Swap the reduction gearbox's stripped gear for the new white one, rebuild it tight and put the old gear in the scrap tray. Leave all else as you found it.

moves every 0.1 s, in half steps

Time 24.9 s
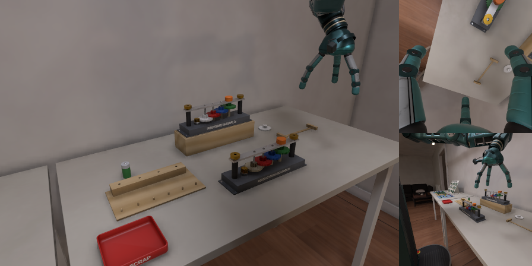C523 R597547454500600500457500590148t500416653i573542653m427542653e567478409

hold
R491506505501492503500
R480516516506480507500
R472524521508472508500
R468524519508468508500
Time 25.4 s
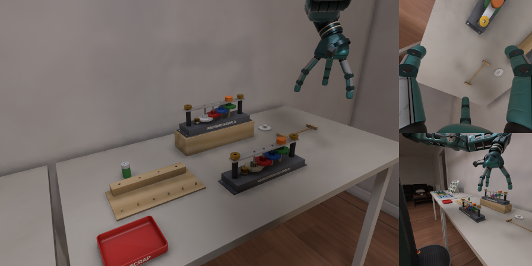C523 R592551457495600503443495582148t500416653i573542653m427542653e565484408

R468522515508468508500
R468522508506468507500
R468520504507468505500
R469518502507468505500
R470516498505468504500
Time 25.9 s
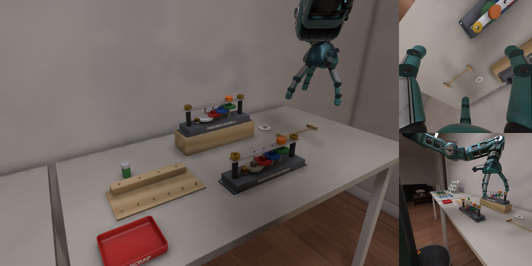C523 R584556459489599506424487563148t500416653i573542653m427542653e559498403

R469516496503468503500
R469516491504468502500
R471514488504468502500
R472510484504468502500
R473508482504468500500
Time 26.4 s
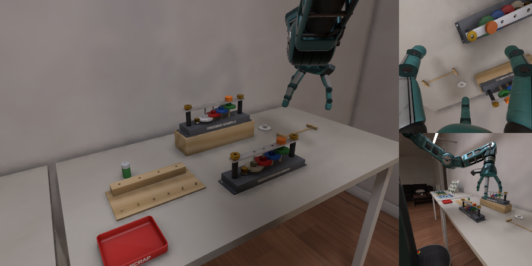C523 R576560456485599505407484534148t500416653i573542653m427542653e554510396

R473508478503468499500
R474508474501468498500
R482506481501476498500
R493504491501488498500
hold
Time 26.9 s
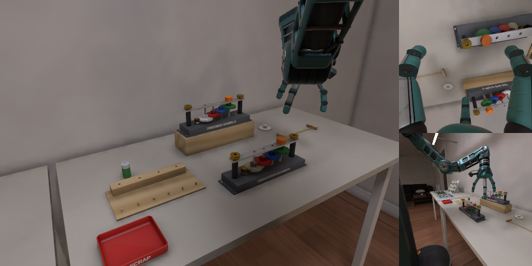C523 R571561451486599503402485514148t500416653i573542653m427542653e550519389

R500500500
hold
R494500493502494501500
R484500480503480499500
R478500469502472496500
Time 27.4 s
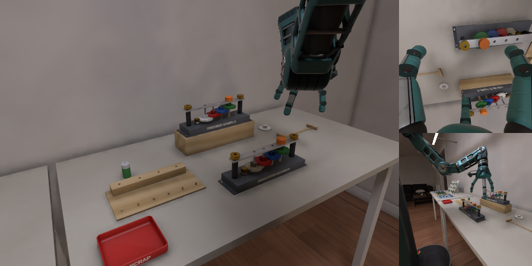C523 R570561449485599503401485507148t500416653i573542653m427542653e549521387

R478498465500468494500
R480498461501468492500
R482498460501468492500
R486496457499468491500
R487494453499468491500
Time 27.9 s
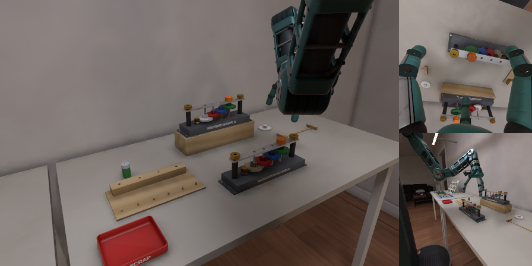C523 R565560439492600501403493477148t500416653i573542653m427542653e544530375

R488492451499470491500
R488490451500470489500
R491492466499478491500
R495498485
R501500498
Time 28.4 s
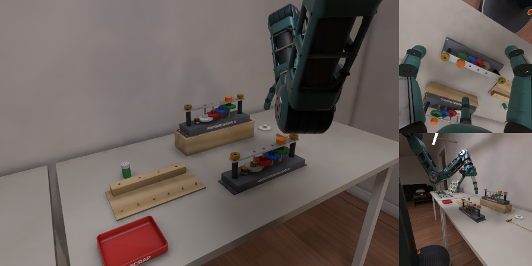C523 R563558429500600500410500457148t500416653i573542653m427542653e542536365

hold
hold
hold
R497502501500486500500
R496504505500474500500
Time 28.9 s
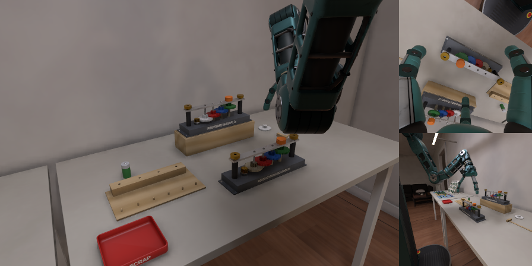C523 R563559429500600500413500451148t500416653i573542653m427542653e542536365

R496504505500470500500
R496504505502468501500
R496504505502468501500
R497504503500468500500
R497504503500468500500
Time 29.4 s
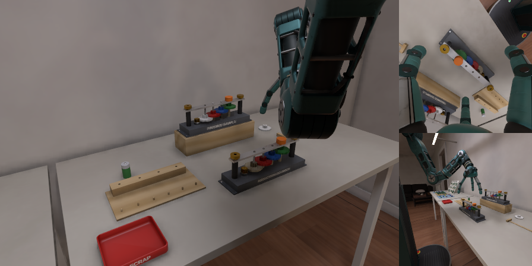C523 R561560430500600500431499428148t500416653i573542653m427542653e542537362

R496504505500468500500
R496504505500470500500
R496502505503472499500
R498502504502482501500
hold
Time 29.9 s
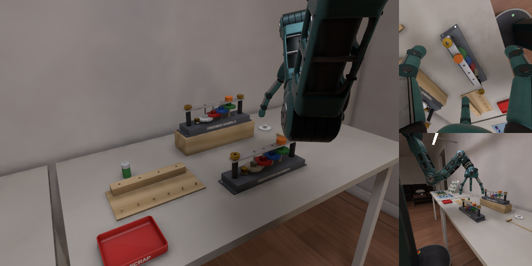C523 R561561431500600500449500414148t500416653i573542653m427542653e543537360

R500500500
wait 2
R500502500
Re499490493
Re497480488
Re496472483
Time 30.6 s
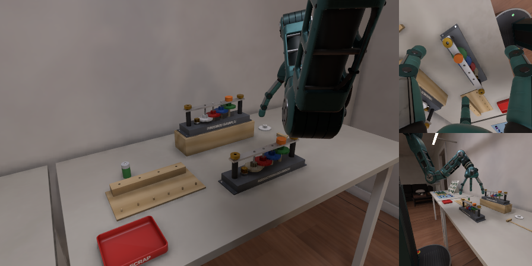C523 R561561431499600500449500414148t500416653i573542653m427542653e543535359

Re496470483
Re496470483
Re497470486
R500500500e497474488
R500498500e498480490
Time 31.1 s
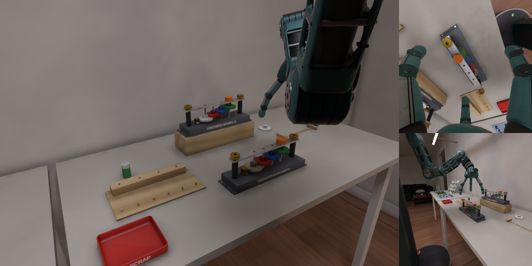C523 R561561431499600500449500414148t500416653i573542653m427542653e542527356

Re498486495
hold
hold
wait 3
R498500499
B500500499
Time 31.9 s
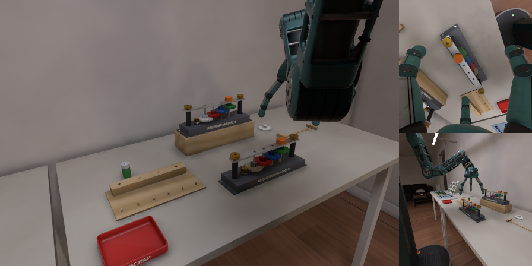C523 R560561431499600500449500414148t500416653i573542653m427542653e542526355

B500500498
R497500501 B500500497
R497500501500498500500 B500500497
R496498500 B500500496
R496498500 B500500495
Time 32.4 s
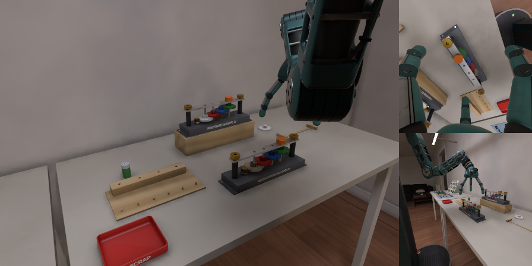C523 R561561431499600500449500414148t500416653i573542653m427542653e542526355

R494500500 B500500494
R493500501500498500500 B500500494
R491500501 B500500494
R491500501500498500500 B500500493
R489500500500496500500 B500500492
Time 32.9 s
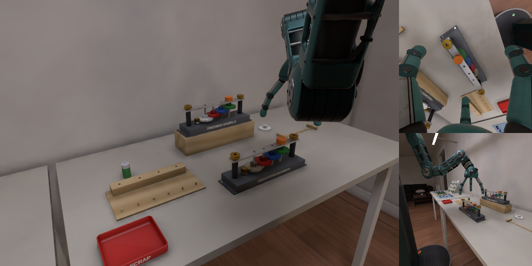C523 R562561431500600500448500414148t500416653i573542653m427542653e543526355

R489500502 B500500491
R489500502500498500500 B500500491
R487500501500496500500 B500500491
R484500503 B500500490
R484500503500496500500 B500500489
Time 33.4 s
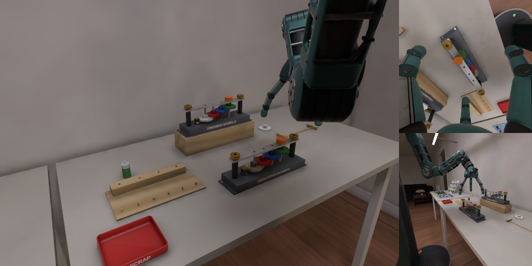C523 R562561431500600500448500415148t500416653i573542653m427542653e543526355

R484500503500496500500 B500500488
R483500501500496500500 B500500488
R480500502500496500500 B500500488
R480498502500494500500 B500500487
R480498502500494500500 B500500486
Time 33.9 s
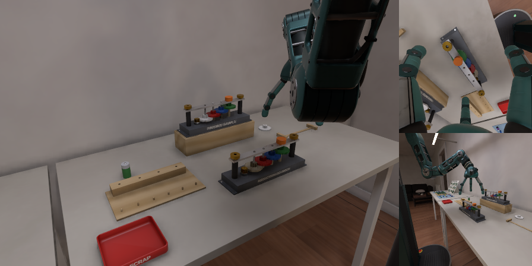C523 R563561431500600500448500415148t500416653i573542653m427542653e544526355

R479500502500496500500 B500500485
R476500504500496500500 B500500485
R476500504500494500500 B500500485
R476500504500494500500 B500500484
R474500504500494500500 B500500483
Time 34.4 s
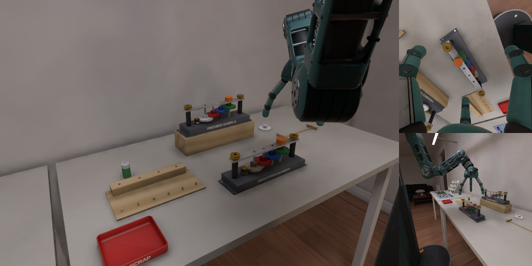C523 R564561431500600500447500415148t500416653i573542653m427542653e545526355

R475500502500494502500 B500500483
R473500502500494502500 B500500483
R473500505500492500500 B500500482
R473500505500492500500 B500500481
R471500505500494500500 B500500481
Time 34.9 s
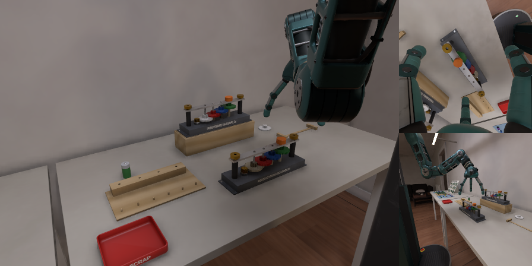C523 R564561431500600500447500415148t500416653i573542653m427542653e546526355

R469500503500494500500 B500500481
R469500503500492500500 B500500480
R469500504500492500500 B500500479
R469500504500492500500 B500500479
R465500504500492502500 B500500479
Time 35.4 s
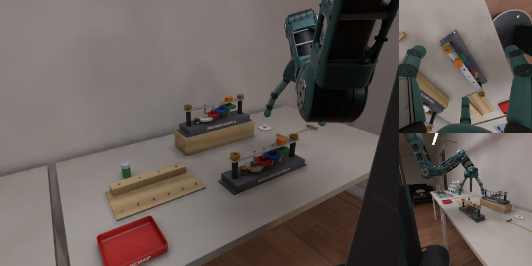C523 R565561431500600500446500416148t500416653i573542653m427542653e547526355

R465500505500492502500 B500500479
R466500506500492500500 B500500478
R466500504500492500500 B500500478
R464500505500490500500 B500500477
R464500505500490500500 B500500477
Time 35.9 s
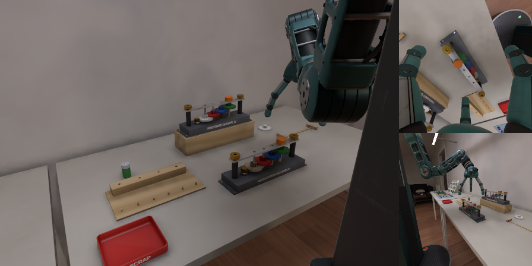C523 R565561431500600500446500416148t500416653i573542653m427542653e548526355

R464500506500492500500 B500500477
R462500505500492502500 B500500477
R462500505500490502500 B500500476
R462500504500490500500 B500500476
R462500505500490500500 B500500476
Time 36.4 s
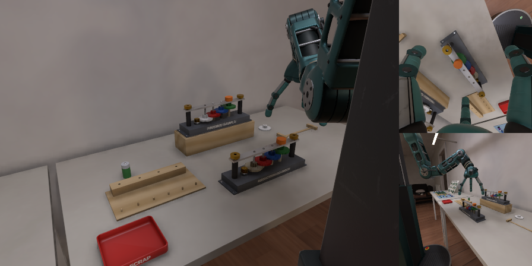C523 R565561431500600500446500416148t500416653i573542653m427542653e550526354

R460500505500490500500 B500500476
R460500506500490500500 B500500475
R461500507500492500500 B500500475
R460500506500492502500 B500500475
R459500507500490502500 B500500475
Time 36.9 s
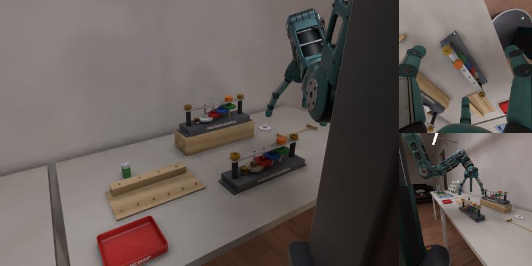C523 R566561431500600500445500416148t500416653i573542653m427542653e551526354

R458500505500490500500 B500500475
R458500506500490500500 B500500475
R460500505500490500500 B500500474
R460500505500490500500 B500500474
R458500507501490502500 B500500474
